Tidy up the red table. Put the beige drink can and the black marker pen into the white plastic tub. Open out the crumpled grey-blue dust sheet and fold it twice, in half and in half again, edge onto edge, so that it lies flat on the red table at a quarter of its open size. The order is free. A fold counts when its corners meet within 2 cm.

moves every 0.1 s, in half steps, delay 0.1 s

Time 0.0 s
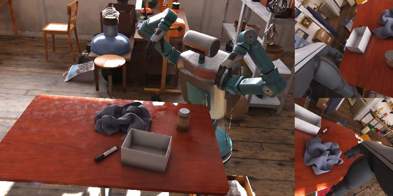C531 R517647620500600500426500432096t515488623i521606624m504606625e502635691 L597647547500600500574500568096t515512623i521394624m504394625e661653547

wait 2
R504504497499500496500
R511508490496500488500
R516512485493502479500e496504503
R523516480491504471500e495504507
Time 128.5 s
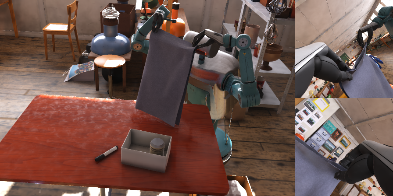C531 R515611615480564426484423438001t516533625i523550626m505549626e489656688 L565615575432569524565573477000t514464626i520449626m505448626e631666539

R555496578496484501500 L565496589500504502500
R553496574496484501500 L563496585502506502500
R553498576498486500500 L564498585
R545508566498488500500 L557508574500504500500
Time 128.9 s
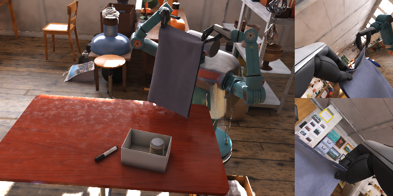C531 R528609631489561422492421439001t516533625i523550626m505549626e488654695 L579613594431567527563574476000t514464626i520449626m505448626e636661540

R518532525502494500500 L523534531499502496500
R491556483508502499500 L490556485499500494500
R474566462512508498500 L471568458499498494500
R469566456512510498500 L466568455497496494500
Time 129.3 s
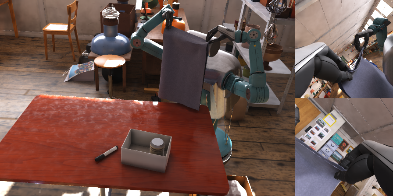C531 R532616638492562422494422438001t516533625i523550626m505549626e487657698 L585619601432569527564573475000t514464626i520449626m505448626e640663539

R466564455510512498500 L462564454497496494500e522556488
R461564450512512498500 L459564450497496492500e517552491
R461564448514512498500 L459564448497494492500
R461564448512512498500 L457564448497494492500
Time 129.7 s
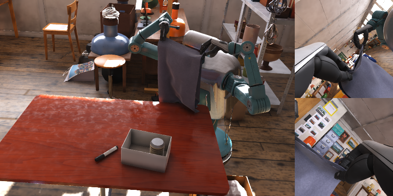C531 R525630628487569429487427433001t516533625i523550626m505549626e484665697 L577634592435572524568570476000t514464626i520449626m505448626e643675536

R459564446512512498500 L457566446497494492500
R456566444513512496500 L454568445497494492500
R454568443513512496500 L454568445497494492500
R454568443513512496500 L454566443499494492500
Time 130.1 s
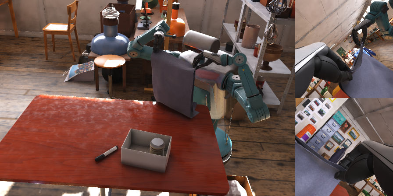C531 R516644617482575437480434427001t516533625i523550626m505549626e482672694 L568648580438576520572565477000t514464626i520449626m505448626e645686535

R454568441513512496500 L452566441499494492500
R454566439513512496500 L452568443497494492500
R454566441513510496500 L452568443497494492500
R452566441513510496500 L454568443497494492500
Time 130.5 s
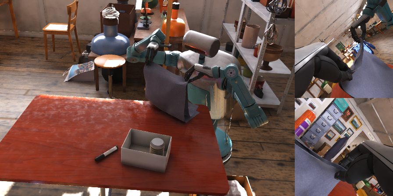C531 R506659605480582446471443423001t516533625i523550625m505548626e482680689 L558662568441579516576561479000t514464626i520449626m505448626e645695536

R452568441513512494500e502522477 L454568443497494492500
R452566441513512494500 L452568443499494492500
R452564443511510494500 L452566443499494492500
R454564443512510496500 L454564445497494492500
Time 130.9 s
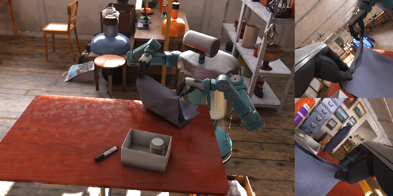C531 R496673593480588457462452420001t516533625i523550625m505548626e482685684 L547677556445583513580556481000t514464626i520449626m504448626e643702537

R454564445512510496500 L455562447497494492500
R454562445511510494500 L455560447499494492500
R453560447509510494500 L455560447499494492500
R455554447509508494500t501519494 L457556446497494492500e472506503
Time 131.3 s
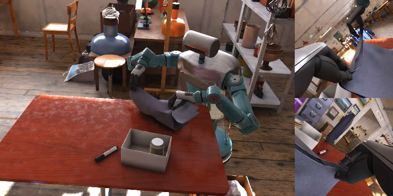C531 R486687581481592466455461420001t516533625i523550625m505548626e484690676 L538691545450586510584551484000t514464626i520449626m504448626e638706537

R457544448507506495500 L459544448497494494500
R458530452506506497500 L462530452499494496500
R461518458 L462518455500494498500
R465508461500504500500 L467508459
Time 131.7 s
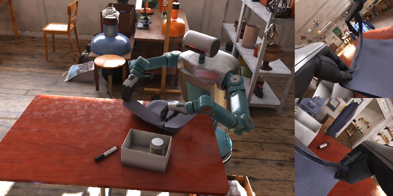C531 R477697571483595473450468420001t516533626i523550625m505548626e487692668 L529701534453588508587547486000t514464626i520449626m504447626e631708538

R468502465500502500500 L472502464498496500500
R473498470500502500500 L477500469498496500500
R483498483 L485496482
R493496495 L495496493500498500500
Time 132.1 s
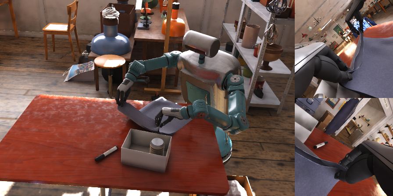C531 R471699563483595475448470420001t516533626i523550625m505548626e491691662 L522703527454588506588547488000t514464626i520449626m504447626e624707539

hold
hold
hold
L502494500
hold
